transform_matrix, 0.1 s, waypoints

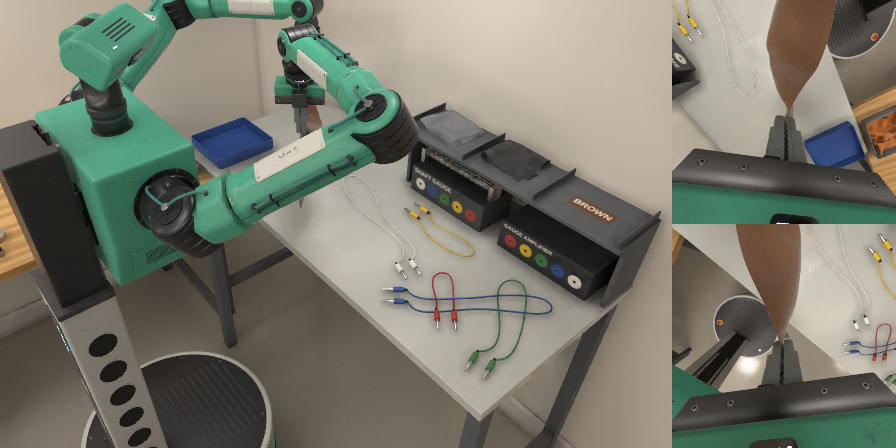R 454 -88 1192, 2 5 -100, 76 -65 -2, 2. L 600 81 1188, -4 -3 -100, -77 64 1, 2. Base. Camera -242 -1069 1891, 49 60 -64, 77 -63 0
right matrix: 0.650 0.760 0.019 0.454 0.758 -0.650 0.050 -0.088 0.050 -0.018 -0.999 1.192; gripper: 0.002
left matrix: -0.637 -0.770 -0.037 0.600 -0.769 0.638 -0.033 0.081 0.049 0.008 -0.999 1.188; gripper: 0.002
base: 0.000 0.000 0.000

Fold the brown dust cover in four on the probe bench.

right matrix: 0.795 0.606 0.016 0.427 0.606 -0.795 0.034 -0.096 0.033 -0.018 -0.999 1.176; gripper: 0.000
left matrix: -0.784 -0.620 -0.036 0.608 -0.620 0.784 -0.029 0.040 0.046 -0.001 -0.999 1.172; gripper: 0.000
base: 0.000 0.001 0.000
